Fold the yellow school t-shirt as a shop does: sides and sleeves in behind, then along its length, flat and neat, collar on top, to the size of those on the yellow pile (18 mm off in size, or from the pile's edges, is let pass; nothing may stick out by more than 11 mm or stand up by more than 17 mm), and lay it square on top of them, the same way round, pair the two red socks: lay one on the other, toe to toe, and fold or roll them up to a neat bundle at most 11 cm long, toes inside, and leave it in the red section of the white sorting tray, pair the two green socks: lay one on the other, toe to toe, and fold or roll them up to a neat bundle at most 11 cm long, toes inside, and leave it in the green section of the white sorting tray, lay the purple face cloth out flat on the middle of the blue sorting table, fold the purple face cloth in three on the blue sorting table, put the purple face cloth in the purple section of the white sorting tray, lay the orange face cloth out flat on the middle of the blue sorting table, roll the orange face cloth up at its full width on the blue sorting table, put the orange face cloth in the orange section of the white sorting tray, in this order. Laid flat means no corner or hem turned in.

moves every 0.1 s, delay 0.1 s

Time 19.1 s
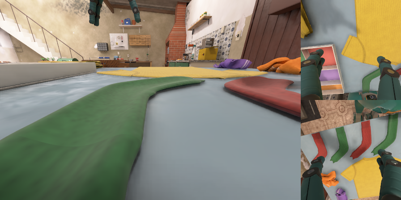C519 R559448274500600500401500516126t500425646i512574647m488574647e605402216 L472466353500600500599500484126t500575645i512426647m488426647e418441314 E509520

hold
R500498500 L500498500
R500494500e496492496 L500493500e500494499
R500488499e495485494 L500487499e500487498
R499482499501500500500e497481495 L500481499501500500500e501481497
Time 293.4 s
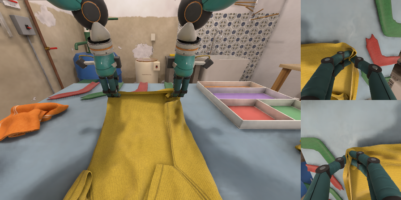C528 R524543342500596528499528404000t500487645i512504647m488505647e572447284 L468543342500596527501473596000t500507647i512494648m488494647e422446283 E500529

R500519513 L500520514
R501517512499500500500 L499519513499500500500
R501516510 L500517511
R501514508 L500514510
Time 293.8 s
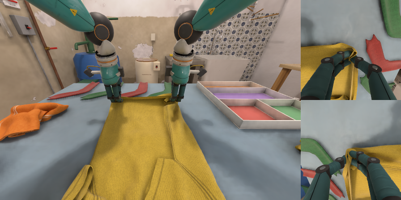C528 R524550346500597526499526403000t500487645i512504647m488505647e569455286 L468551348501597526501474597000t500507647i512494648m488494647e425455286 E500529

R501511507500500500500 L500510507500500500500
R501508506 L500507504
L500504502
hold
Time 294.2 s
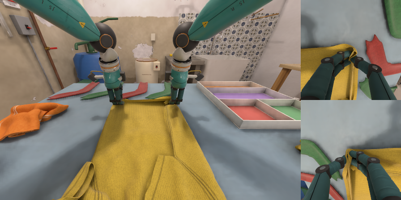C528 R524554349500597525499525403000t500487645i512504647m488505647e568459286 L468554350501597525501475597000t500507647i512494648m488494647e426458286 E500529

R501500500 L500500500
hold
E500502
E500519
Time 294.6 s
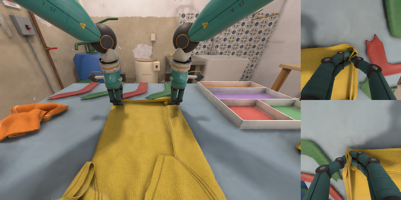C528 R525554349500597526499526403000t500487645i512504647m488505647e568459286 L468554350501597525501474597000t500507647i512494648m488494647e427458286 E500529

E500548
E500578
E500594
E500588
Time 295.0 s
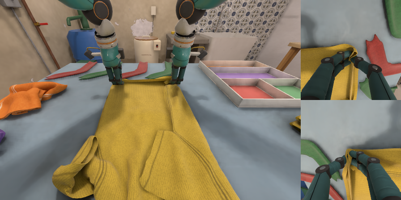C544 R525548351500597526499526403000t500487645i512504647m488505647e568453289 L468549352501597526501474597000t500507647i512494648m488494647e426452289 E500544

E500562
hold
hold
hold
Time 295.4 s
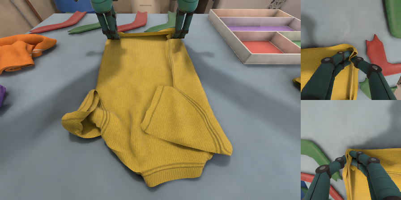C556 R525544354500597526499526403000t500487645i512504647m488505647e568449292 L468545355501597526501474597000t500507647i512494648m488494647e426448292 E500556

hold
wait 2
R500500502 L499499502
R501501505t500507497i500495497m500496498 L499499504t500491496i500508497m500507497
R501501508t500499499i500506499m500506499 L500499506t500501498i500498498m500498498
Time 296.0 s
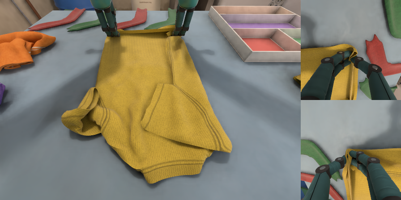C556 R525544355500597526499526403000t500487645i512504647m488505647e568449292 L468544355501597526501474597000t500507647i512494648m488494647e426448292 E500556

R501501509t500501500i500507499m500506500 L501500507i500499499m500499499
R500500510t500491500i500515500m500515500 L501499510t500510499i500490499m500490499
R500499511t500487500i500518500m500517500 L501499511t500519499i500481499m500482499
R500498511i500514500 L500498511t500518499i500484499m500481499
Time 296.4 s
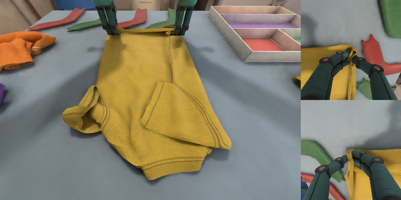C556 R525544359500597526499526403015t500483645i512515647m488515646e566453292 L468544359500597525501475597007t500513645i512489647m488488646e429451292 E500556

R500496509t500495500i500506500m500506500 L500496509t500509500i500491500m500490500
R500492507m500501500 L499492506t500501501i500498501m500498501
R500487506500500500500t500501500i500499500m500499500 L500487502t500498501m500502501
R500480502 L500479499500500500500
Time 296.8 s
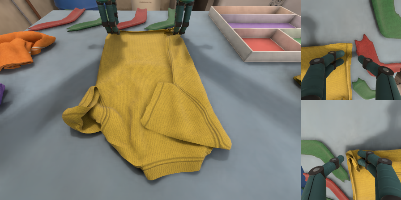C556 R525542362500597525499525403032t500475645i512524646m488524646e565453293 L468542362500597525501475597033t500526645i512476646m488475646e430452293 E500556

R501476498 L500476497
R501483498 L500483497
Le502493499
hold
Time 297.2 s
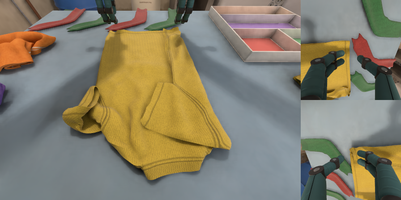C556 R525534362500597526499526403031t500475645i512523646m488524646e566448292 L468534362501597525501475597030t500524646i512477647m488477647e428446292 E500556

hold
hold
hold
B496501500
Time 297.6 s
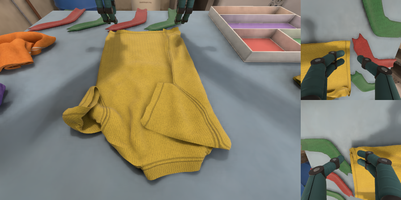C556 R525534362500597525499525403031t500475645i512523646m488524646e566449292 L468534362500597525501475597030t500524646i512477647m488477647e428445292 E500556

B485503500
B471505500
L499497496 B457508500
B447510500
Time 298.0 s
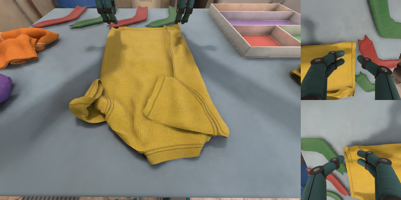C556 R525535362500597525499525403031t500475645i512523646m488524646e566448291 L468534361500597525501475597030t500524646i512477647m488477647e428445291 E500556

B443511499
B445510499
B452509500
B464507500
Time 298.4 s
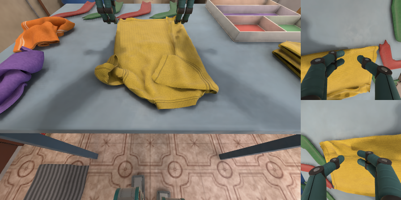C556 R525534362500597526499526403031t500475645i512523646m488524646e566449293 L468534362500597526501474597030t500524646i512477647m488477647e428445292 E500556

B479504500
hold
hold
hold
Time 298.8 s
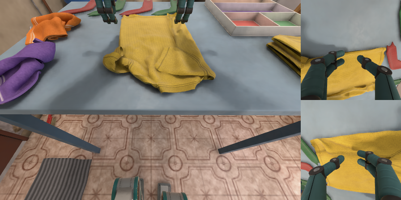C556 R525534362500597526499526403031t500475645i512523646m488524646e566449292 L468534362501597526501474597030t500524646i512477647m488477647e428445292 E500556

hold
hold
hold
R500501500
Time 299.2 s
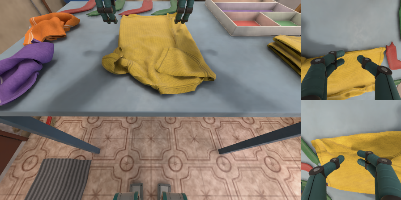C556 R525534362500597526499526403031t500475645i512523646m488524646e566448292 L468534362500597526501474597030t500524646i512477647m488477647e428445292 E500556

hold
hold
hold
R500497496499497500500t500498500i500503500m500502500 L499497496499503500500t500505500i500495500m500495500
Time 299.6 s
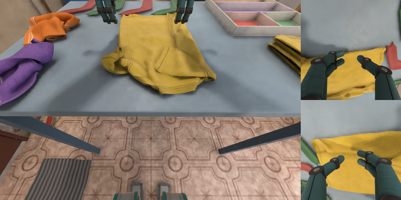C556 R525534362500597526499526403031t500475645i512523646m488524646e566448292 L468534362500597525501475597030t500524646i512477647m488477647e428445292 E500556

R500494493498494499500 L499494493498507501500
R498490488496491499500t500498500 L498490488497512502500
R496489484495488498500i500501500m500501500 L498488483495515502500
R495490482495486498500 L498487483495516502500
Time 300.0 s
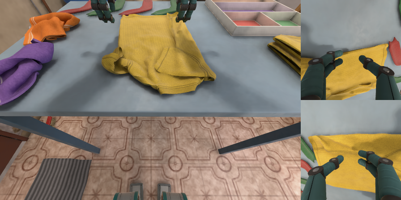C556 R524531357499598521512521403035t500473645i512526647m488525646e569445291 L467530356502598521517479596040t500529646i512472647m488472647e424442290 E500556

R495490482495486498500 L499488484495516502500
R495492482494486498500 L500490483495516502500
R495492482494486499500 L500491482494517502500
R495493481495487499500 L498491483494516502500
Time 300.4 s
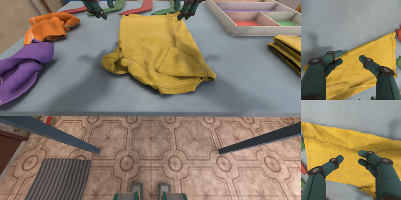C556 R522527349498599513533513406035t500473645i512526647m488526646e571442291 L467525349503599513541487590040t500529646i512472647m488472647e420439289 E500556

R495494481495487498500 L497492484495516502500
R495495482495486498500 L498493484495516502500
R495496483495486498500 L498494484495516502500
R495497484494487498500 L499495484495516502500
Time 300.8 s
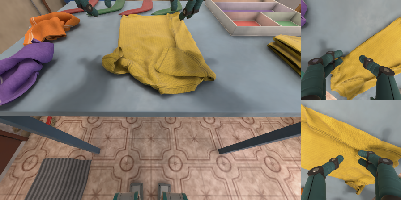C556 R520525341499600505551505414035t500473645i512526647m488526646e572440290 L466522342502600505561495579040t500529646i512472647m488472647e417437288 E500556

R494498483495487498500 L498496484495516502500
R493499482497487499500 L498499483497517502500
R493500482499487500500 L499500484499517501500
R493501482499488500500 L499501484500517500500
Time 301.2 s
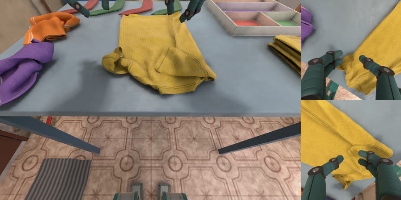C556 R517524334500600501567500426035t500473645i512526647m488526646e572439290 L465521335500600501579500561040t500529646i512472647m488472647e414436286 E500556

R492501482499488500500 L499501485500517500500
R492502482500488500500 L499502486499517500500
R492504482500488500500 L500502486499517500500e495496497
R491506482500488500500 L500502486500517500500
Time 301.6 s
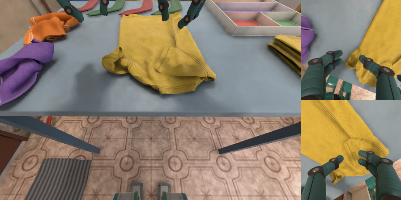C556 R514525326500600500579500439035t500473645i512526647m488526646e573438289 L465522328500600500592500539040t500529646i512472647m488472647e411435285 E500556

R491506482500488500500 L499502487500517500500
R490506482500488500500 L498503486500516500500
R489507483500488500500e494499501 L498504486500516500500
R491507485500489500500e494499501 L499503488500515500500
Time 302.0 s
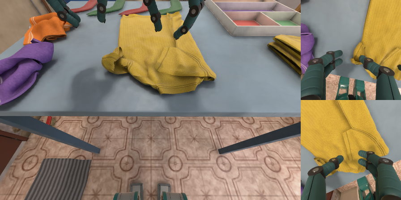C556 R510527319500600500588500452035t500473645i512526647m488526646e572438290 L464523323500600500598500518040t500529646i512472647m488472647e409434284 E500556

R494506487499491500500 L500503490500513500500
R496505490499494500500 L500502492500509500500
R497504493500496500500 L499502495500506500500
R498502496500497500500 L499501498500504500500
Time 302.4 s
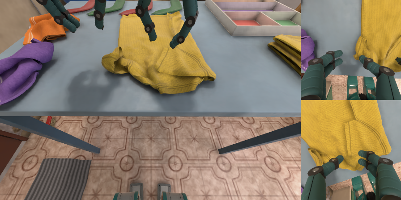C556 R507530314500600500593500464035t500473645i512526647m488526646e570438290 L464524319500600501600500500040t500529646i512472647m488472647e406434282 E500556

R499501499
hold
hold
R500500500500503500500t500503500i500497500m500497500 L501500499499496500500t500501500i500499500m500499500
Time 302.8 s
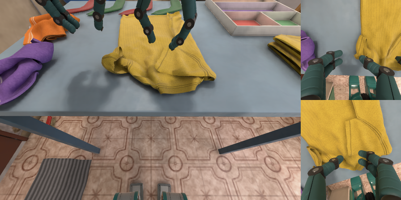C556 R507530313500600500594500465035t500473645i512526647m488526646e570439290 L464524319500600501600500499040t500529646i512472647m488472647e406434282 E500556

R501500499500507500500m500498500 L502500499499492500500
R501500499500510500500m500498500 L503500498500488500500
R502500500500513500500t500502500i500498500m500498500 L503500497500484500500
R502500500500514500500t500499500i500500501m500501500 L504500496500483500500
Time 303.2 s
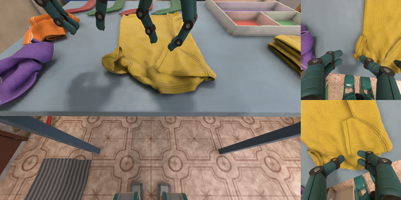C556 R508530313500600500588500452030t500476645i512523646m488523646e570438290 L465524318500600500599500516042t500530646i512471647m488471647e407434283 E500556

R501500499500514500500t500499500i500499500m500500501 L504501496500483500500
R501500499500514500500i500500499 L503501496500483500500
R502500499500514500500i500500499m500499500 L503501496500483500500e505495500
R502501499500514500500t500501500 L503501496500483500500
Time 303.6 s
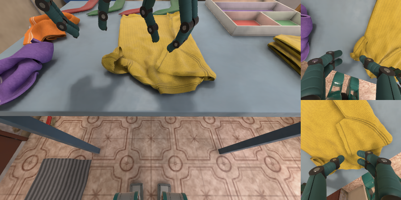C556 R508530313500600500576500435031t500475645i512523646m488523647e570438290 L466525316500600500592500540042t500530646i512471647m488471647e408433283 E500556

R502501498500514500500 L504501497500483500500
R502502498500514500500i500500501 L503503497500483500500
R502501499500513500500 L504502498500483500500
R501501499500513500500 L504501497500482500500
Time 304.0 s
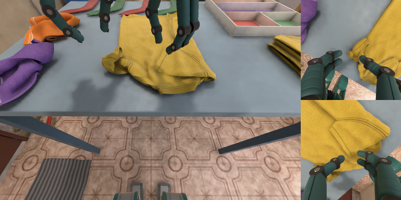C556 R509531312500600500561500421029t500476645i512523647m488523647e571437289 L468526315500600500578500562042t500530646i512471647m488471647e410432283 E500556

R501502499500514500500 L503502497500482500500
R500502499500514500500 L503502498500483500500
R500502499500514500500 L502503498500483500500
R501502499500514500500 L502503498500483500500
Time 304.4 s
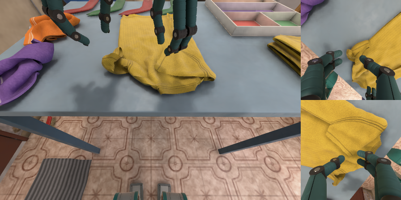C556 R509532312500600500543500410029t500476645i512523647m488523647e570437289 L469526314500600500559500580042t500530646i512471647m488471647e411431284 E500556

R501502499500514500500e498496500 L503503498499483500500e506497501
R501502499500514500500e497496500 L503503498500483500500
R500503499500514500500 L502502498500483500500
R500504499500514500500 L501503498500483500500
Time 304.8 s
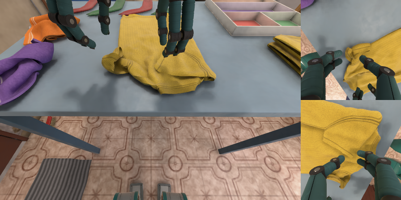C556 R510533311500600500523500403029t500476645i512523647m488523647e569435289 L470528313500600500537500593042t500530646i512471647m488471647e413430284 E500556

R500503500500513500500 L501503499500483500500
R500503500500513500500 L501504498500483500500
R500504499500514500500 L501504498500483500500
R500504499500514500500 L501505499500483500500
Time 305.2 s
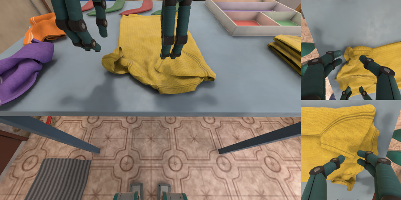C556 R510534311500600500503500400029t500476645i512523647m488523647e569436290 L470529312500600500512500599042t500530646i512471647m488471647e414430284 E500556

R501503500500514500500 L501505499500483500500
R501503501500514500500 L501505499500483500500
R501504500500514500500 L500505499500483500500
R501505500500514500500 L500505500500483500500
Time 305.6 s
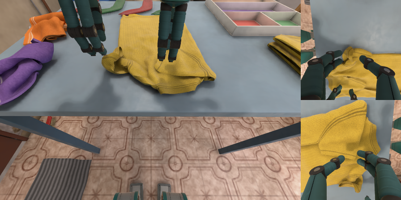C556 R510536311500600500482500402029t500476645i512523647m488523647e568436290 L471531312500600500486500599042t500530646i512471647m488471647e415430285 E500556

R501505500500513500500 L500506499500484500500
R500508500500509500500 L501509499500489500500e506501502
R500510500500504500500 L501513499499494500500e507504504
R499513500 L500515500
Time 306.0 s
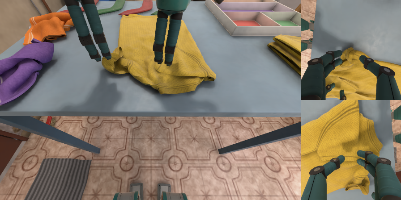C556 R510539311500600500469500405029t500476645i512523647m488523647e567437290 L471535312500600500470500595042t500530646i512471647m488471647e418431286 E500556

R499514499500501500500 L499516500
R499511500 L500513500
R500508500 L501509500501500500500
R500505500 L501505500
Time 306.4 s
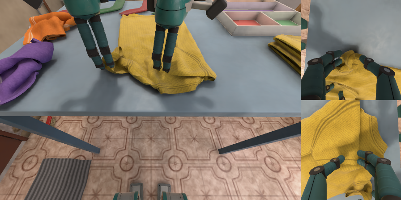C556 R510544311500600500468500405029t500476645i512523647m488523647e566440291 L471541311500600499469501595042t500530646i512471647m488471647e419434288 E500556

L500502500
hold
hold
hold
R500500498498499501500
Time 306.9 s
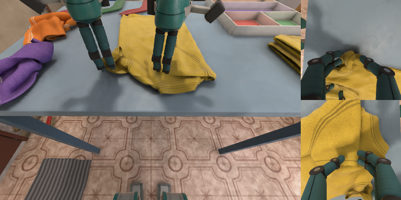C556 R510544311500600500468500405029t500476645i512523647m488523647e566441291 L471541311500600500469500595042t500530646i512471647m488471647e419435288 E500556

R499501496497499502500
R499502497
R499503498
hold
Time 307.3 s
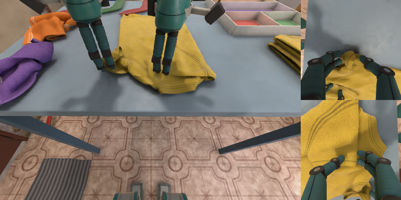C556 R509545310498600497469497405029t500476645i512523647m488523647e567442291 L471541311500600500469500595042t500530646i512471647m488471647e419435288 E500556

R500502499
R500502500
hold
Rt500499500
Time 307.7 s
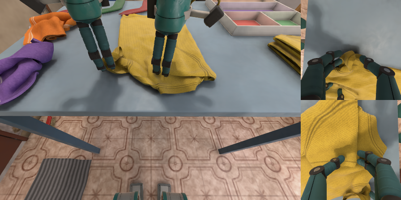C556 R509546310498600497469497405030t500476645i512523647m488523647e567442291 L471541311500600500469500595042t500530646i512471647m488471647e419435288 E500556

hold
Rt500499501
hold
R500501500499500500500t500502501i500498500m500498500 Lt500499500i500501500m500501500
R501500502497500500500t500503499i500496499m500497499 L500501500t500496499i500504499m500503499
R502500503494500501500t500506498i500493498m500494499 L500502500t500496500i500504500m500504500
R502500503495500501500t500509497i500492498m500493498 L499502500t500495500i500505500m500505500
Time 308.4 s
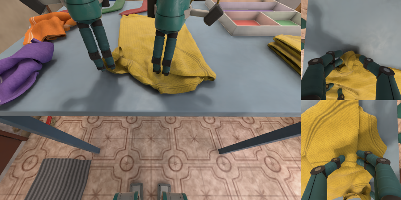C556 R509545310498600495469494405025t500478645i512521647m488521646e567443291 L471541311500600500469500595038t500528645i512473647m488472646e419435288 E500556

R501500503 L499502500t500497500i500502500m500502500
R501500503i500495499m500496499 Lt500497500i500503500m500503500
R500500502t500503500m500496500 Lm500501500
R500500503t500503500i500497500 Lt500495499i500504499m500504499
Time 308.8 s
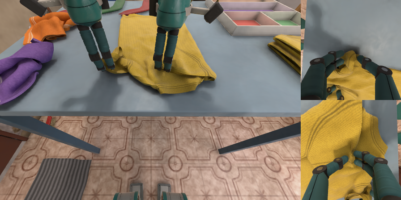C556 R510546311497600491469491405011t500486643i512513645m488514645e568445292 L471542311500600500469500595030t500524645i512477647m488476647e419435288 E500556

R501500503t500503500i500497500m500497500 Lt500495500i500505500m500507500
R501500503t500503500i500497500m500497500 Li500505500m500510500
Rt500503500i500497500m500497500 Lt500496500i500504500m500504500
R500500502i500497499m500497499 Lt500496500i500505500m500505500
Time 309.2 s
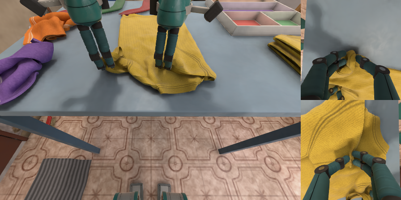C556 R510545312497600491469491405003t500490643i512510645m488510645e568445292 L471542311500600500469500595018t500518645i512482647m488484646e419435288 E500556

R501501502t500503499i500497499m500497499 Lt500495500i500505500m500505500
R501501502i500497499 Lt500496500i500505500
R501501502m500498500 Lt500496500i500505500m500505500
Rt500502500i500498500m500498500 Lt500496500i500505500m500505500
